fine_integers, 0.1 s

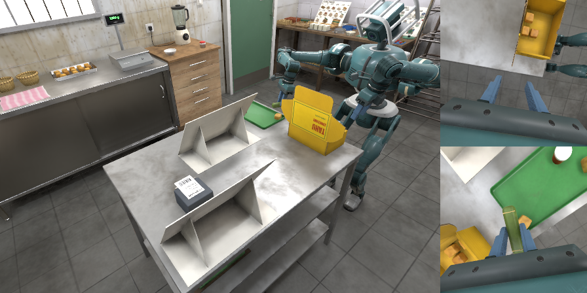R 499 -255 947, 22 -10 -97, -42 -91 0, 26. L 585 210 1097, 2 -24 -97, -100 4 -3, 50. Base. Camera 1543 588 1634, -46 -65 -60, -79 61 -6
49858,-25451,94748,29974,-6540,3709,2632,58471,21049,109707,20540,-21509,2814,4987,0,0,0

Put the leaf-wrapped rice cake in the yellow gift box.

48550,-19242,95584,30698,-3803,3637,2572,58486,21063,109694,20543,-21512,2818,4987,-5,11,2
